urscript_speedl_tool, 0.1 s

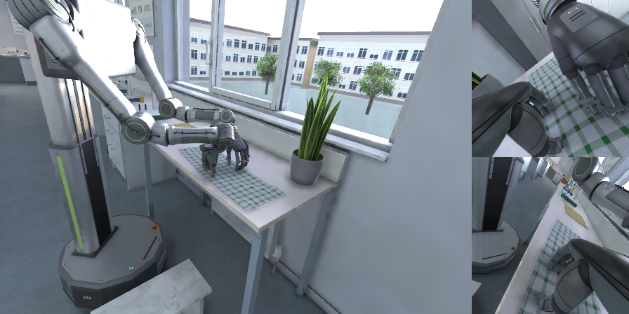R -83 512 957, 3 100 3, -50 -1 86, 56, tips 18 19 148, 25 93 149, 5 93 149, -15 93 145, -33 96 130. L 31 511 1043, -2 100 -3, -58 1 82, 56, tips 18 -19 148, 25 -92 149, 4 -93 149, -15 -93 144, -33 -96 130. Camera 1380, 4 41 91, 100 -9 0

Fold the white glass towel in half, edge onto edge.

speedl(in_tool([0.000, 0.000, 0.000, 0.00, 0.00, 0.00]), a=5) # right
rq_move(138) # right
set_thumb([0.000, 0.043, -0.001]) # right
set_index([0.001, -0.034, -0.001]) # right
set_middle([0.000, -0.031, 0.000]) # right
set_ring([0.000, -0.032, 0.000]) # right
set_little([0.000, -0.032, 0.000]) # right
speedl(in_tool([0.000, 0.000, 0.000, 0.00, 0.00, 0.00]), a=5) # left
rq_move(138) # left
set_thumb([-0.001, -0.042, -0.002]) # left
set_index([0.000, 0.024, 0.000]) # left
set_middle([0.001, 0.033, 0.000]) # left
set_ring([0.000, 0.032, 0.000]) # left
set_little([0.000, 0.022, 0.000]) # left
